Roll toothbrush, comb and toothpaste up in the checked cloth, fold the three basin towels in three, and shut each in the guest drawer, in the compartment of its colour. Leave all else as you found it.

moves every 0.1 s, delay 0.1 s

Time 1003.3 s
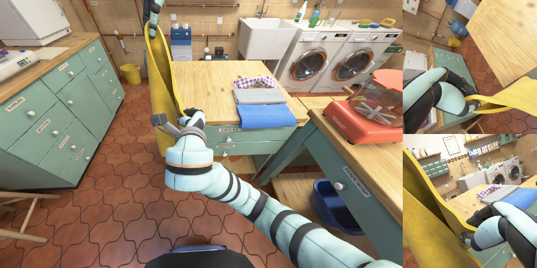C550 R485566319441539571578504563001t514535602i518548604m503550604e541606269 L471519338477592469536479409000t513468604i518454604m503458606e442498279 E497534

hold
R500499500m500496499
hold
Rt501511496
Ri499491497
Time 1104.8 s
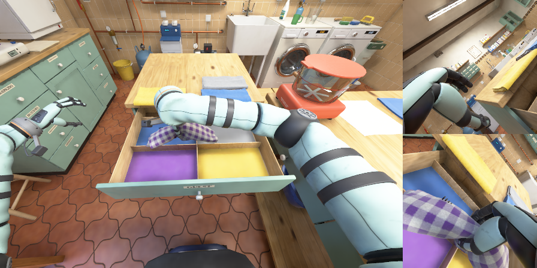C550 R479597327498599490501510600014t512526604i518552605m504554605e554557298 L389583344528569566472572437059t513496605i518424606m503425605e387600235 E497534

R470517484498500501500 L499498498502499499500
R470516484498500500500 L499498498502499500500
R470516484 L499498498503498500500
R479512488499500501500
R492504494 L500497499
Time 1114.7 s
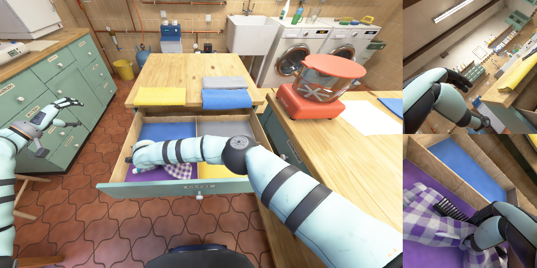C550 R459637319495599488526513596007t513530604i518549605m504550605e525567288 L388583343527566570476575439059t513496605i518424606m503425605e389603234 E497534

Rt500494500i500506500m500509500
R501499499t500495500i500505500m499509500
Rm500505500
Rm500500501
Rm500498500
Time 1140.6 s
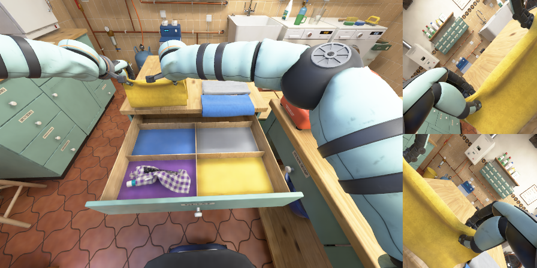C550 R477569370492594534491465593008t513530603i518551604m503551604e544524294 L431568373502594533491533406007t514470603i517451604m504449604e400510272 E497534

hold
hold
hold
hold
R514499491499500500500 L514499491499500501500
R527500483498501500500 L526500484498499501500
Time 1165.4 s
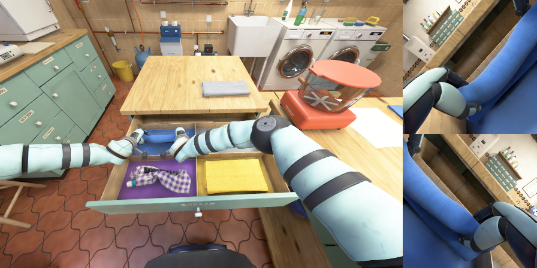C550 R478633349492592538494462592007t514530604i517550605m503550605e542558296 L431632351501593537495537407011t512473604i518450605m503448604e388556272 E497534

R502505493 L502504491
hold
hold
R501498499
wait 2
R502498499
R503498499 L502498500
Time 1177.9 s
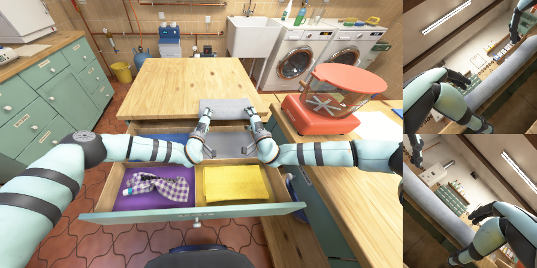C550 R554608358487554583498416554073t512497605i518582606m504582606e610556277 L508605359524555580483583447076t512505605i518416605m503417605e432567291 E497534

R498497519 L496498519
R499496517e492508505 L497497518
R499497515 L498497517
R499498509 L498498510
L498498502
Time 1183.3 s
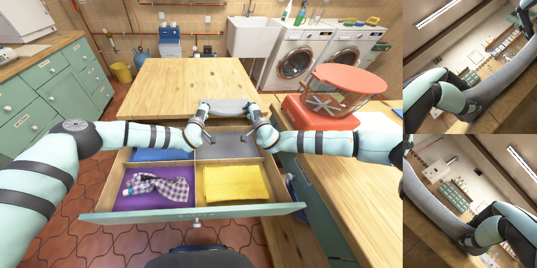C550 R553600365487560579497420560005t512528606i517546606m504547607e609552278 L506597367522562576483579441005t513472606i518455606m503454607e432558293 E497534

R498482502492500499500i500491496e498478502 L499483500492498502500e503479502
R499480502490500498500i500491496 L499480501491496502500e505475502
R499476501487500498500i499490496m500491497 L500475502488495503500
R500473499486500498500 L501473502486495503500
R500471499486500497500m500491496 L501473501485495503500
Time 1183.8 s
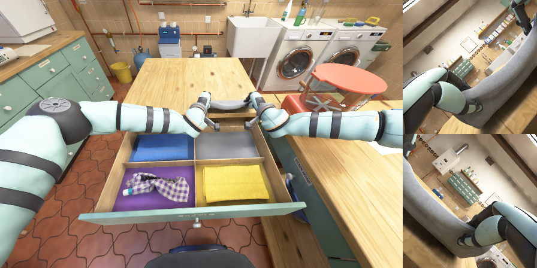C550 R553590365489574566496433574005t512528607i518545606m504547607e609539277 L506587368514575564483566427005t513472606i518455606m503455607e433545294 E497534

R500474494487500498500t502523494m501491496 L501477493487496503500e509473498
R500478485490500499500 L502480484490496501500e505477497
R501482479492500499500 L502482479492496501500e503482497
R502485478492500498500i499490496 L503485478492497502500e503484497
R501489484494500499500t502525493i499489496m500490496 L501489484494498501500
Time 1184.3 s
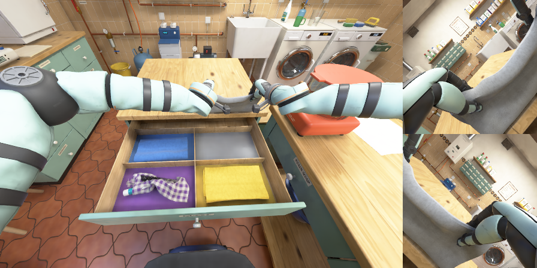C550 R553578359491587549494451587005t512527607i518545606m504546607e610524273 L507577363506588547487547413004t513473606i518456606m503455607e436531293 E497534

L499495493t501482494
R499498499 L499498498499499500500
Rm501490496
Rt502526493i499489496
hold
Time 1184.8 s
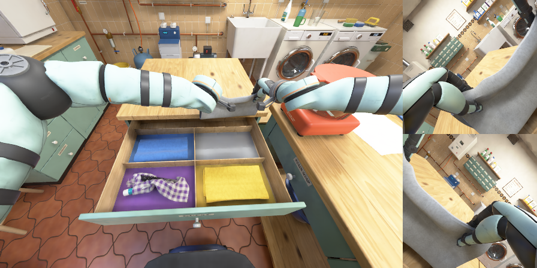C550 R554576355491589544494456589005t512527607i518544606m503545608e611521270 L508575359504591542489542410004t513473606i518456606m503455607e437528293 E497534

Rm500490495
hold
hold
hold
hold
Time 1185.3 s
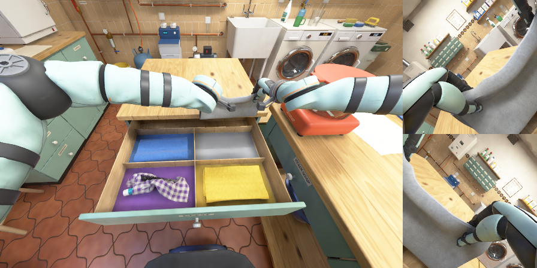C550 R554576356491589544494456589005t512527607i518545606m504545608e611521271 L508575359504591542489542410004t513473606i518456606m503455607e437528293 E497534

L499498499
hold
hold
hold
hold
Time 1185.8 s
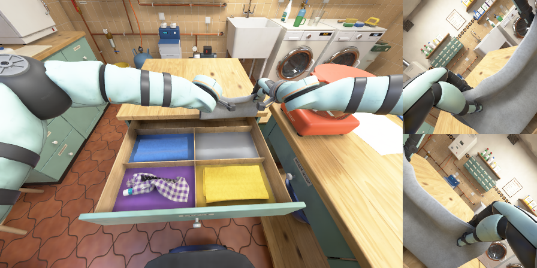C550 R554576356491589544494456589005t512527607i518545606m504545608e611521271 L508575359504591542489542410004t513473606i518456606m503455607e437528293 E497534

hold
hold
hold
hold
hold
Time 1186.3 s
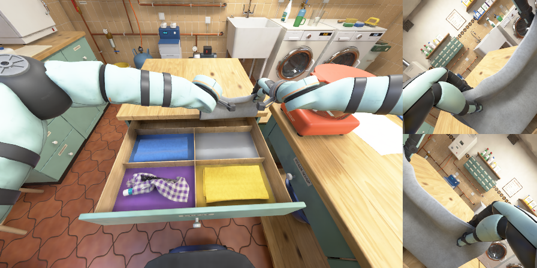C550 R554576356491589544494456589005t512527607i518545606m504545608e611521271 L508575359504591542489542410004t513473606i518456606m503455607e437528293 E497534

hold
hold
hold
hold
hold
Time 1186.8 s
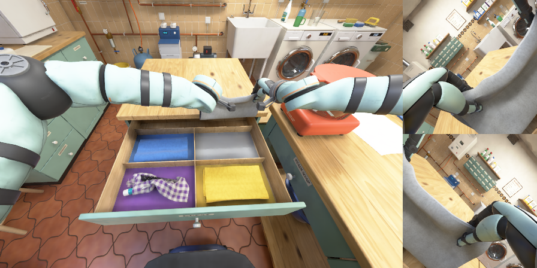C550 R554576356491589544494456589005t512527607i518545606m504545608e611521271 L508575359504591542489542410004t513473606i518456606m503455607e437528293 E497534

hold
hold
hold
hold
hold
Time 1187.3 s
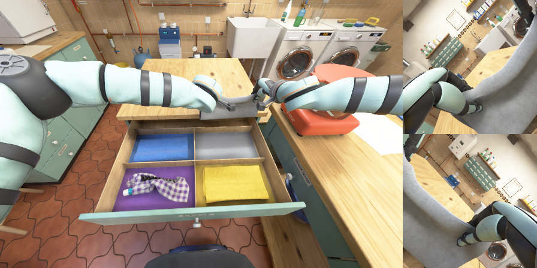C550 R554576356491589544494456589005t512527607i518545606m504545608e611521271 L508575359504591542489542410004t513473606i518456606m503455607e437528293 E497534

hold
hold
hold
hold
hold
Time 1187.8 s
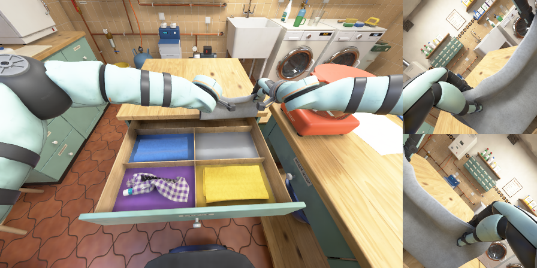C550 R554576356491589544494456589005t512527607i518545606m504545608e611521271 L508575359504591542489542410004t513473606i518456606m503455607e437528293 E497534

R501507493499500499500 L501507493499499500500
R502517487498500499500 L502517487498497500500
R502520485498500500500 L502521485498496501500
R502521487498500500500e501507502 L502522485498497501500
R501524495 L500525493499497500500
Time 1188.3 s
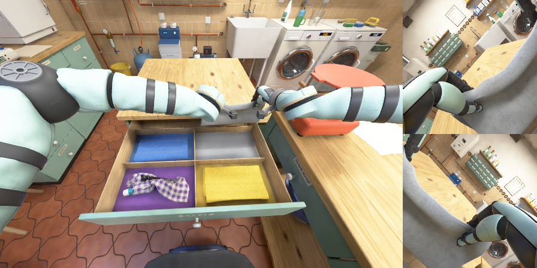C550 R555582351492590542494458590005t512527607i518545606m504545608e612524270 L508581354502592540492540409004t513473606i518456606m503455607e438531294 E497534

R500527503 L499526503
R500530507 L499528507500498500500e509519503
R500529507 L499528507e509518502
R499527508 L498526507500499500500e507519501
R498524509 L497524507e506519500
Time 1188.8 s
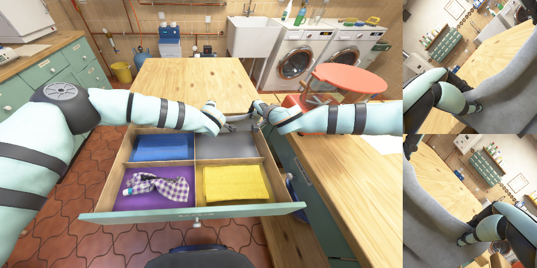C550 R555598352492591540494459591005t512527607i518545606m504545608e611531274 L509597355500592539495539408004t513473606i518456606m503455607e443540294 E497534

R498523508 L496525508e506520500
R499523508 L497525508
R499520505 L498521505
R499516502e493511507 L499516503
R499514501 L499513502
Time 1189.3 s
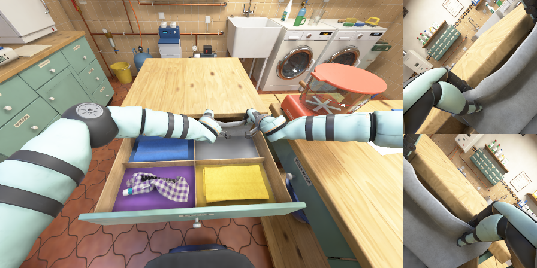C550 R555613357492591541494459591005t512527607i518545606m504545608e607541280 L508611360500592539496539408004t513473606i518456606m503455607e446550294 E497534

R499513500 L499513499
R499512495 L498513494
R499511489 L499512489
R499511485 L500511486e501507499
R500511485 L500510485e502506499
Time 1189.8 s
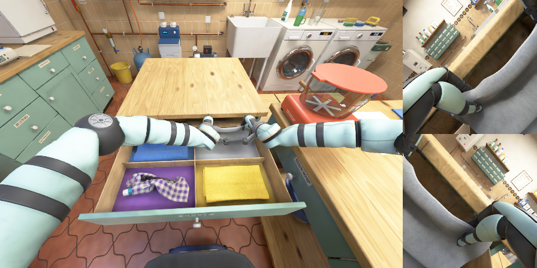C550 R555621356492591541494459591005t512527607i518545606m504545608e606546281 L508620358500592539496539408004t513473606i518456606m503455607e446556294 E497534

R502512485499500500500 L501511485
R502512483 L501513484499500500500
R501512484499500499500 L500514484498500500500
R500512485498500499500 L500513485
R500512485e499506500 L499512485499500500500
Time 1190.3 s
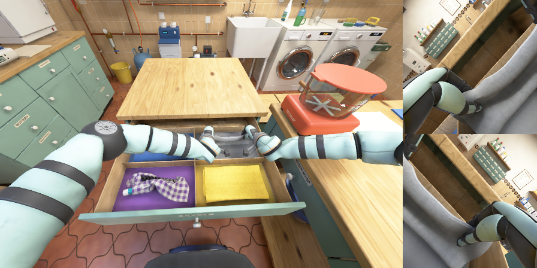C550 R555628348492591540494460591005t512527607i518545606m504545608e609551279 L509627350500592538496538408004t513473606i518456606m503455607e446560293 E497534

R500511486499500500500 L499510486499500500500
R500509487499500500500 L499510486498500500500
R501509488 L500509487e502506499
R501505493 L500505492e503503500
hold
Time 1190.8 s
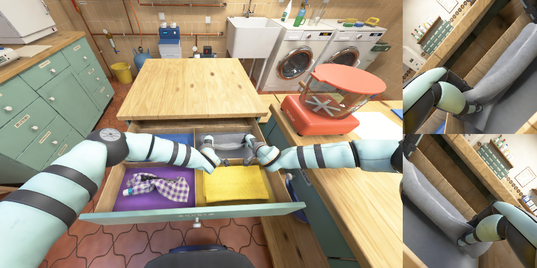C550 R556635341492592538494462592005t512526607i518544606m504545608e610555277 L509634343500593536495536407004t513473606i518456606m503456607e446565292 E497534

hold
R499498499
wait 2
R499497499499500499500t502524494i498490497m500491496 L499497498t501483495i499508497m501506497
R499496499t501519495i499492497m500493496 L499495498499500500500t501488497i499504498m501503498
R500495499499500500500t501508497i499500499m500501497 L499495498t500497498i499494500m500495499
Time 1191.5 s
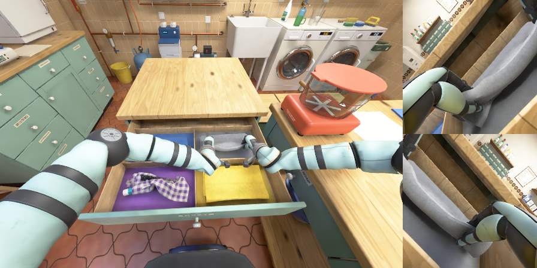C550 R556635340492593537494462592005t512526607i518545606m504545608e610555277 L509635342500593536495536407004t513473606i518456606m503456607e446565292 E497534

R500495499498500500500t501510497i500498499m500497497 L499495498499500500500t500495498i499498499m500498498
R499495498t500506496i500501498m500502497 L499495499t500500498i500493499m500494498
R498496498t501508496i500498498m500499498 L499495499499500500500t500497499i500498499m500498499
R499496498499500500500t501503496i500504498m500505498 L499495499t500503499i500492499m500492499
R499494497498500500500t501505497i499502499m501503499 L500495498498500500500t500502499i500495499m500495500
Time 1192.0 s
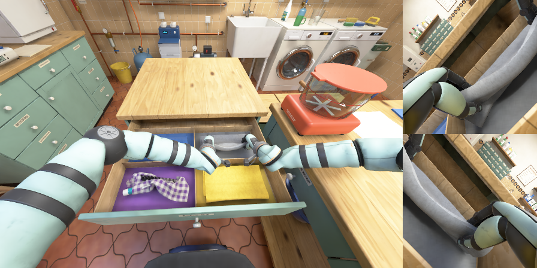C550 R556634340492593535493464593007t512527605i518548606m503547605e610553277 L509633342500594534495534406010t513473605i518449605m504449605e446563293 E497534

R500490495497500499500t501499497i499508498m501509499 L500491495497500500500t500509499i500491499m500491500
R500486492496500499500 L499486492496500500500t500504500i500497500m500498500
R500485491496500499500t500491499i499512499m500513499 L499484490496500500500t500508501i500494501m500494501
R500484491496500499500t500491501i500507501m500506501e501484499 L499484490496500500500i500497501m500497500e498487502
R500481491496500500500t499488502i500508502m499508501e501482498 L500483491496500500500t500509500i500492500m500492500
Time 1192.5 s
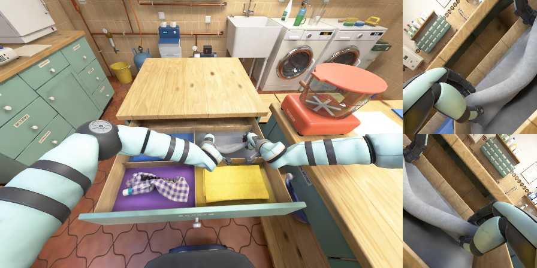C550 R556629337493595530493470595018t513526602i517557603m504557604e611548276 L509628339500596528495528404025t512479604i518441605m504442605e444559294 E497534

R500479492497500500500m499503501 L500480492497500500500t500502500i500499500m500498500
R499478492498500499500t500489502i501508501m500508501 L500478492498500500500t500506500i500494500m500494500
R498476492498500499500t500491501i501507500m500507500 L499477492498500500500t500507500i500493500m500493500
R496472495m500506500 L496472496
R494468498t500497500 L494466500i500496500e493477501
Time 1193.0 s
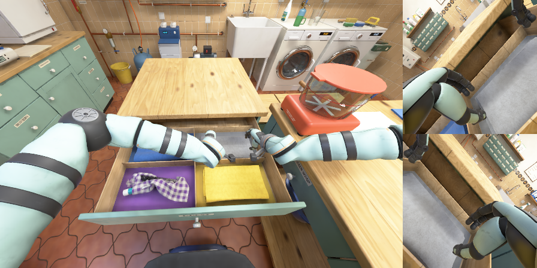C550 R556618332494597525493475597044t513511605i518568605m503568605e614538273 L509618335500597523495523403041t512487605i518434605m503433605e441551295 E497534

R492466499e497480498 L494464501
R491468498 L495467499
R494480498 L496480498
R498493499 L498493499
hold
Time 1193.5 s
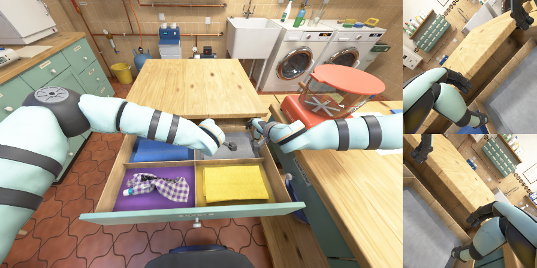C550 R553603332494597524493475597050t512508605i518571605m503571605e614530271 L506602335500597523495523403049t512492604i518430605m503429605e437541295 E497534

L500499500
R497498497499500500500t500499500i500501500m500501500 L497498498499500500500t500502500i500499500m500499500
R484495489496500500500 L483495488496499500500
R470493480493501499500t500497500i500502500m500502500 L467493479493499500500i500498500m500498500
R463493476492501498500t500498500m500502500 L460493476491499500500t500502500i500498500
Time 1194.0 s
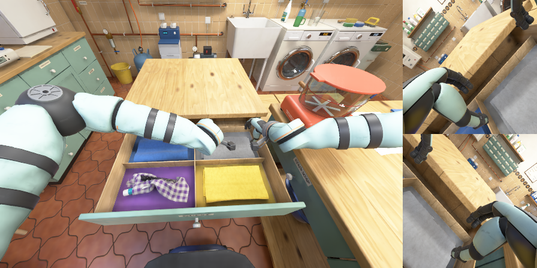C550 R550602330494597521493478597051t512508605i518571605m503571605e612529272 L503602333500598520496520402051t512493604i518429605m503429605e434539294 E497534

R462494475491501498500t500497500i500503500m500503500e472489522 L459494476490498501500t500502500i500497500m500498500
R464494476491501499500e469486521 L461493476490498501500m500498500
R464493476491501499500t500497500i500503500m500503500 L462493476491499500500t501502500i500498500m500498500
R464492477491501499500 L461492476491499500500t501502500i500498500m500498500
R464493477491501499500t500497500i500502500m500502500 L460493476490499501500t500503500i500498500m500498500
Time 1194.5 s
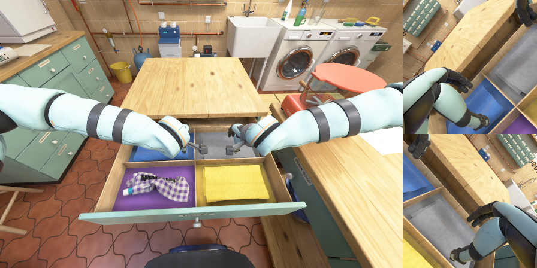C550 R530599317497600505495495600057t512504605i518574605m503574605e598522283 L482598320499600504498504400056t512495604i518426605m503426605e413532288 E497534

R466500478492501499500t500498500 L461499477491499501500i500498500m500498500
R468507479493501499500t500498500i500502500m500502500 L462506479492498501500t500502500i500498500m500498500e468498478
R468510478493501500500 L462510480493498500500t500502500m500498500e469500476
R467509478493502500500t500498500i500502500m500502500 L462510480493499500500t500502500i500498500m500497500
R467509479494501500500 L462510480493499501500t500502500
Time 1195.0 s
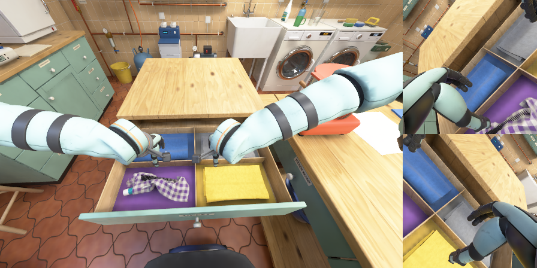C550 R511600305498600490497510599063t512501605i518577605m503577605e578519291 L460599308499599489500489401062t513498604i518423605m503423605e393529276 E497534

R468508480494501500500t500498500i500502500m500502500 L462509481493498501500t500502500i500498500m500498500
R470509480494501500500 L463510482493498500500t500502500
R471509480494501500500t500498500i500502500m500502500 L464510483494499500500t500502500i500498500m500498500
R470510480494501500500 L464510482494499500500
R470510481494501500500 L467509481494498501500
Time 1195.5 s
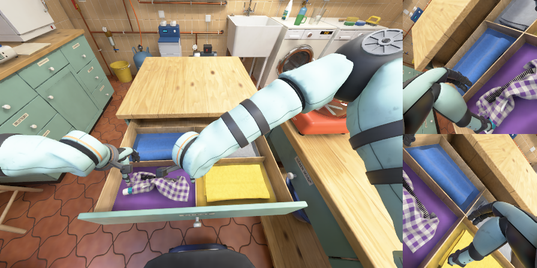C550 R493605293499598478500522598067t512499605i518579605m503579605e557521295 L439605298500597477502477403067t513501604i518421605m503421605e378530257 E497534

R481505488 L481504487496499501500
R495500496499501501500
R502499499
L502499500
R501500500t500497500i499503500m500504500 L501501500501500500500t500503500i500497500m500498500
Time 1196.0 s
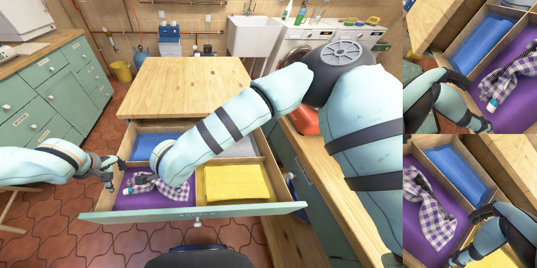C550 R484608288498596473502527596069t512498605i518580605m503580605e548524295 L430608293500596471504471404069t512502604i518420605m503420605e373530248 E497534

R499507501503499500500 L501508503505500500500i500496500m500497500
R497515502505499500500 L501516507509500501500t500502500i500498500m500498500
R497518502506500501500t501496499i500504500m500504500 L502520509511500501500t500504500i500496500m500495500
R497519503506500501500t501498499 L503521509512500500500t500502500i500498500m500497500
R497519503506500501500t500495499i500505499m500506500 L505521509512500501500t500506499i500495499m500494500
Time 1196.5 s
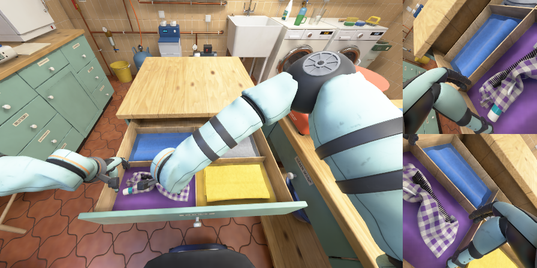C550 R483614290498598479501521598077t512495605i517584605m503584605e545528296 L430615296499598482504482402076t512505604i518416605m503417605e373535251 E497534

R497518503506500500500t500496499 L505521508511500501500e505519514
R498519502504500500500 L504521505507500500500
R500520500 L502521501
R501520499 L502522500
R501518500 L502520501
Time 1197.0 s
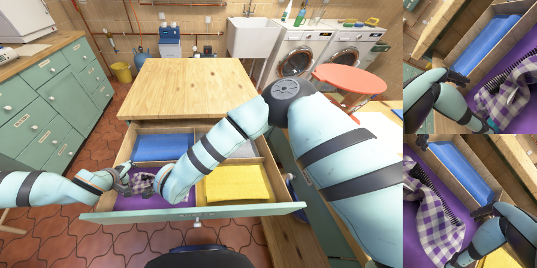C550 R481627292498599486501514599080t513489603i517589604m503590605e539537296 L432629301499600496504496400080t512510603i518411604m503411605e375546257 E497534

R501514500 L502515500
R501510500 L502509500
R501507499 L501507499
R501507499 L500507499
R501507499 L501508499
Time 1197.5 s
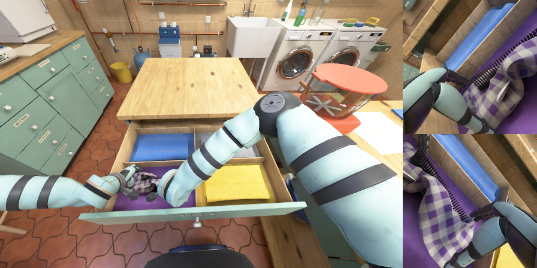C550 R482635292498599486501514599080t513489603i517589604m503590605e538544296 L432637301499600496504496400080t512511603i518411604m503411605e377552259 E497534

R501507499 L501507499
R501504500 L501503499
L501500499
hold
Rt500506501i500497501m500497500 Lt500494501i500502501m500503500
